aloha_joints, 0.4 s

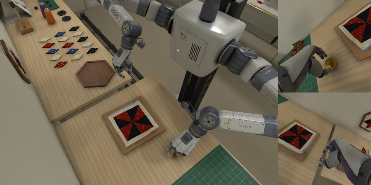R joints 116 60 -106 141 -108 73 -82, 408 -152 149, -9 24 -97, 98 -13 -12, 10, tips 15 28 124, 15 64 125, 6 43 74, -10 40 66, -21 39 60. L joints 106 73 -119 132 50 -57 67, 466 261 51, 0 -1 -100, -100 10 0, 44, tips 15 -17 125, 24 -76 125, 6 -76 125, -10 -40 66, -22 -39 59. Torso joints 618. Base. Camera 776 359 859, -39 -44 -81, -75 67 0
[1.858, 1.268, -2.085, 2.305, 0.873, -0.994, 1.178, 0.46, 0.015, -0.017, 0.125, 0.024, -0.076, 0.125, 0.006, -0.076, 0.125, -0.010, -0.040, 0.066, -0.022, -0.039, 0.059, 2.025, 1.042, -1.855, 2.468, -1.882, 1.271, -1.433, 0.11, 0.015, 0.028, 0.124, 0.015, 0.064, 0.125, 0.006, 0.043, 0.074, -0.010, 0.040, 0.066, -0.021, 0.039, 0.060, 0.618, 0.000, 0.000, 0.000]

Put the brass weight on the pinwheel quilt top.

[1.816, 1.260, -2.095, 2.296, 0.819, -0.973, 1.207, 0.45, 0.015, -0.017, 0.124, 0.024, -0.076, 0.125, 0.007, -0.076, 0.125, -0.010, -0.040, 0.066, -0.021, -0.039, 0.060, 2.025, 1.042, -1.855, 2.468, -1.882, 1.270, -1.433, 0.11, 0.015, 0.029, 0.124, 0.015, 0.065, 0.125, 0.006, 0.043, 0.074, -0.010, 0.040, 0.066, -0.021, 0.039, 0.060, 0.618, 0.000, 0.000, 0.000]
